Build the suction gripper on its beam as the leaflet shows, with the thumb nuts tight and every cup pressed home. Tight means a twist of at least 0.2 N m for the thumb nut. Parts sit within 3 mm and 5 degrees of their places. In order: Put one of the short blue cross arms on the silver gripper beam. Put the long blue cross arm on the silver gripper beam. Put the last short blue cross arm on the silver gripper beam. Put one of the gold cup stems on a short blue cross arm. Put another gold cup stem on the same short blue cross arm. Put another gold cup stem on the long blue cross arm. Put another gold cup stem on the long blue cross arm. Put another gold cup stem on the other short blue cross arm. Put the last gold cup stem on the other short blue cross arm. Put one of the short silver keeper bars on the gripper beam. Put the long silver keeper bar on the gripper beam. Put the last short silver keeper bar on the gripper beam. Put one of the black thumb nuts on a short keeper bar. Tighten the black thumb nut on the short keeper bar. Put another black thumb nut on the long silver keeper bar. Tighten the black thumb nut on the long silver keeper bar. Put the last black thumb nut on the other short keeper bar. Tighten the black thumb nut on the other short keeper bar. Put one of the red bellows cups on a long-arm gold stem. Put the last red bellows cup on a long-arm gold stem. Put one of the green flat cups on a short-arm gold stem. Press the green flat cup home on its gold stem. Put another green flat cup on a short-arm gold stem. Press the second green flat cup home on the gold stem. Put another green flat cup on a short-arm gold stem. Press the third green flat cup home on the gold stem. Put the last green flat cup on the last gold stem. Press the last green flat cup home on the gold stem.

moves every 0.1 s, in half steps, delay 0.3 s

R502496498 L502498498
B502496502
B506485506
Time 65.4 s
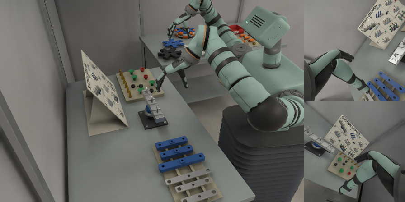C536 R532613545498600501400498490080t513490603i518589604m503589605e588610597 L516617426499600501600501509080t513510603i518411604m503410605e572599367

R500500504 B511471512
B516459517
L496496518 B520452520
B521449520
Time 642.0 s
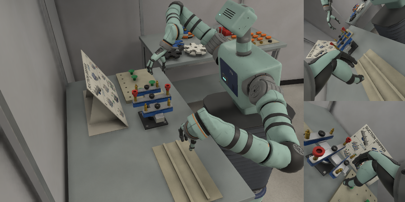C536 R501645514498600500409498458051t512507604i518571605m504571605e533593594 L528658399500600502531501405036t513485604i518436605m503437605e600644370

R453504597500498502500
R453504597500496502500
R455502597502496500500
R454500595502496500500
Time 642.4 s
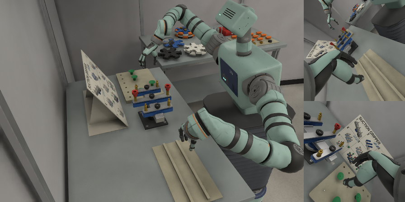C536 R490646535498600500411498455051t512507604i518571605m504571605e541602611 L528659399500600502532501405036t513485604i518436605m503437605e600644370

R454500591
R454500593500496502500
R452500595e514506512
R452504593502496500500e506502504
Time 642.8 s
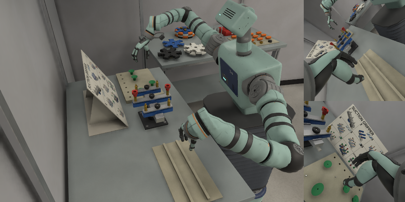C536 R478647558498600500412498452051t512507604i518571605m504571605e551608621 L528658400500600501532501405036t513485604i518436605m503437605e600644370

R454508589502496500500
R456514583502496502500
R460524577
R474542559500498500500
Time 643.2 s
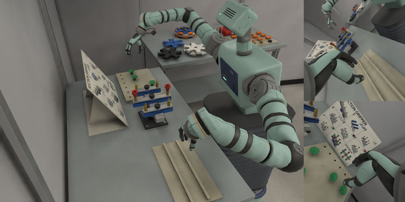C536 R469649576498600500414498449051t512507604i518571605m504571605e554609623 L528659400500600501532501405036t513485604i518436605m503437605e600644370

R485558538
R494564518
R502564504
R504562498
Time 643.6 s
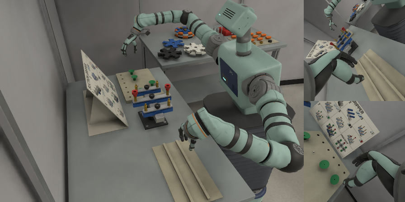C536 R461657591498600500415498447051t512507604i518571605m504571605e552612623 L528658400500600501531501405036t513485604i518436605m503437605e600644370

R502556500
R502544500
R502532498
R502524498
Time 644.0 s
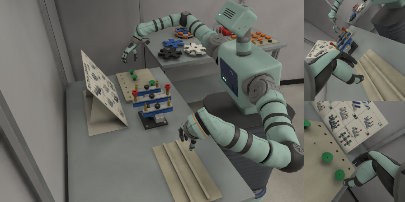C536 R460671592498600500415498447051t512507604i518571605m504571605e551615624 L528658400500600501531501405036t513485604i518436605m503437605e600644370

R504522498
R504522500
R502522500
R502518500
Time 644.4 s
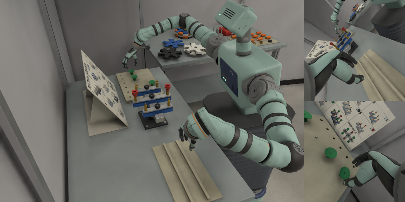C536 R460679592498600500415498447051t512507604i518571605m504571605e550618624 L528658400500600501531501405036t513485604i518436605m503437605e600644370

R502512500
hold
R502498500
hold
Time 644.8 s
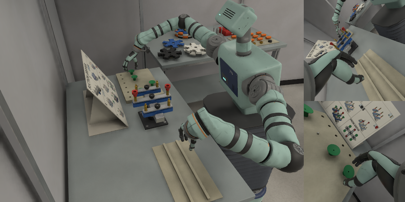C536 R460684592498600500415498448051t512507604i518571605m504571605e549619623 L528658400500600501531501405036t513485604i518436605m503437605e600644370

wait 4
R502496498
hold
hold
hold
R502500500
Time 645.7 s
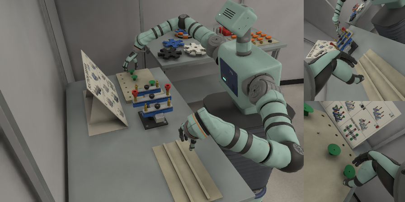C536 R460684592498600500415498448051t512507604i518571605m504571605e549619623 L528658400500600501531501405036t513485604i518436605m503437605e600644370

R502504500
R502504500
R504504502
hold
R502498500
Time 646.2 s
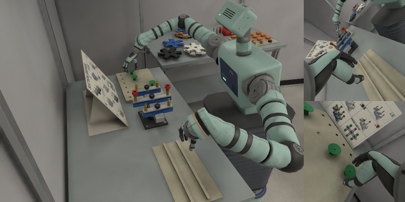C536 R460686592498600500415498448051t512507604i518571605m504571605e548620623 L528658400500600501531501405036t513485604i518436605m503437605e600644370

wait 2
Rt502508500i500496500m500496500
hold
Rt501508500i500496500
Rt501505500i500497500m500497500
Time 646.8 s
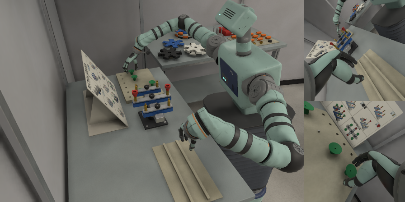C536 R460686592498600500415498448051t512507604i518571605m504571605e548620623 L528658400500600501531501405036t513485604i518436605m503437605e600644370

Ri500497500m500497500
Ri500497500m500497500
Rt500502500i500497500m500497500
Rt500503500m500497500
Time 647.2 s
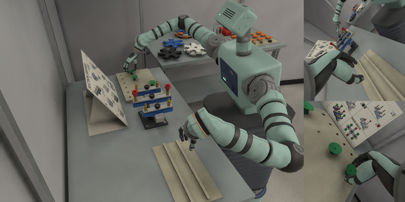C536 R460686592498600500415498448037t514516605i518566605m504566605e548620623 L528658400500600501531501405036t513485604i518436605m503437605e600644370

Rt500505499m500497500
Ri499498500m500497500
Rm499497500
Rt500505499
Rt499506500m499496500
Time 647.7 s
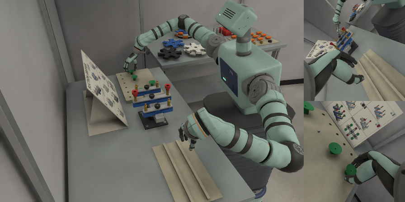C536 R460686592498600500415498448034t514517604i518565605m504564605e548620623 L528658400500600501531501405036t513485604i518436605m503437605e600644370

R502494500
R502490500
R502486500
R504484500
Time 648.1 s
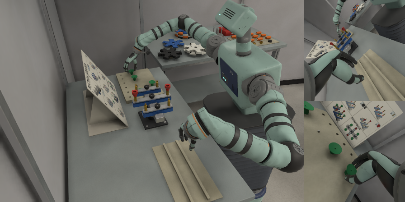C536 R460686592498600500415498448034t514518605i517565605m502563606e548620623 L528658400500600501531501405036t513485604i518436605m503437605e600644370

R504484502
R502488502
hold
R502496500
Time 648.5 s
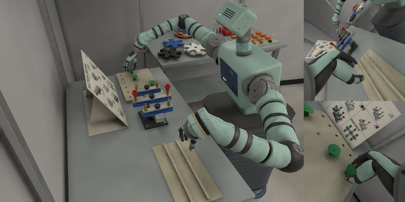C536 R460684592498600500415498448034t514518605i517565605m502563606e549619623 L528658400500600501531501405036t513485604i518436605m503437605e600644370

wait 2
R502492502
R502484502
R502474500
R502462500e502486498
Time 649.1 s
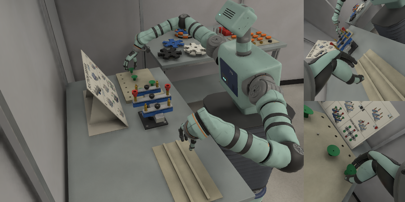C536 R460683592498600500415498448034t514518605i517565605m502563606e549619624 L528658400500600501531501405036t513485604i518436605m503437605e600644370

R502448500
R504436500
R504426498
R502418498
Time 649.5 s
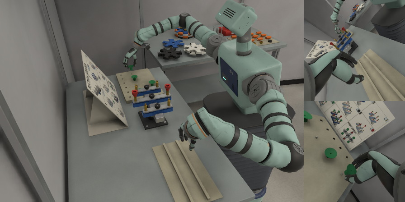C536 R460675592498600500415498448034t514518605i517565605m502563606e550616624 L528658400500600501531501405036t513485604i518436605m503437605e600643370

R502412496
R504410492
R507414478
R511424458
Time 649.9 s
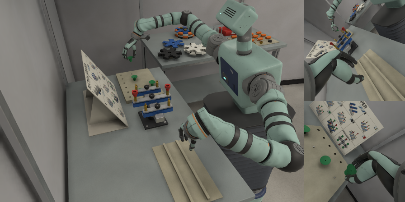C536 R460658592498600500415498448033t513518605i517565605m502563606e552613624 L528659400500600501531501405036t513485604i518436605m503437605e600644370

R514446436500502502500
R518466416500504502500e486482482
R520482407500504502500
R521490403500504502500
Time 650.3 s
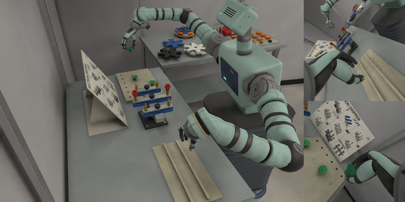C536 R462642583497600500414497448033t513518605i517565605m502563606e551610622 L528658400500600501531501405036t513485604i518436605m503437605e600644370

R523496401
R525498401500502502500
R525498401500504502500
R523496401e463478457
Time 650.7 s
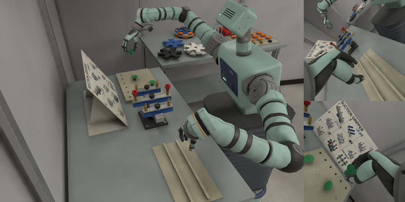C536 R466640564496600501413497451033t513518605i517565605m502563606e548607619 L528658399500600501531501405036t513485604i518436605m503437605e600644370

R523496403498502502500e463476451
R525496403498504502500
R523496403
R521496403500502502500
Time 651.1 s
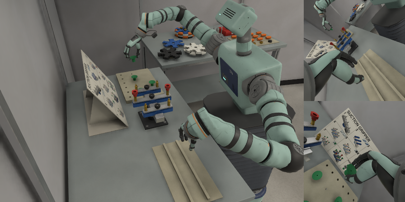C536 R471640542495600501412496453033t513518605i517565605m502563606e541603611 L528658400500600501531501405036t513485604i518436605m503437605e600644370

R522498405500502502500
R522496405500504502500
R523496403
R526496405498502502500e480476417
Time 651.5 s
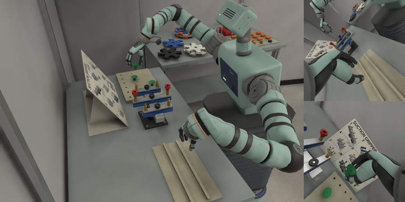C536 R475640520494600502411495455033t513518605i517565605m502563606e533598598 L528659399500600501531501405036t513485604i518436605m503437605e600644370

R526498407498502502500
R526496405498504502500
R523494403
R521494403500502502500
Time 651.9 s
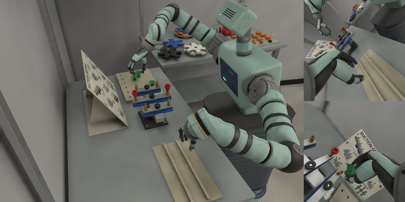C536 R481640496493600502410494457033t513518605i517565605m502563606e526592576 L528658399500600501531501405036t513485604i518436605m503437605e600644370

R524496407500502504500
R522496415498502504500
R520498427498502502500
R516502442498502502500
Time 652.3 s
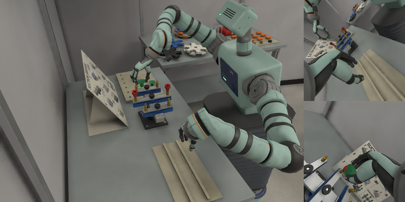C536 R485639477492600503409494459033t513518605i517565605m502563606e525590560 L528659399500600501531501405036t513485604i518436605m503437605e600644370

R509514464
R504524484
R502524496
R502518502
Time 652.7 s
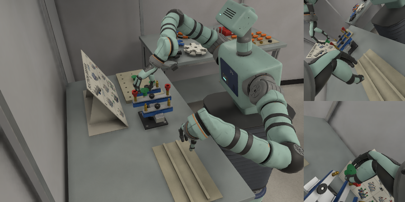C536 R489641460491600503408493461033t513518605i517565605m502563606e527591541 L528659399500600501532501405036t513485604i518436605m503437605e600644370

R504514504
R504510502
R502504502
hold
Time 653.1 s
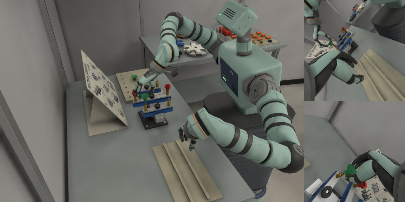C536 R489646460491600502408492461033t513518605i517565605m502563606e526593540 L528659399500600501531501405036t513485604i518436605m503437605e600644370

hold
hold
hold
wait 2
R502496504
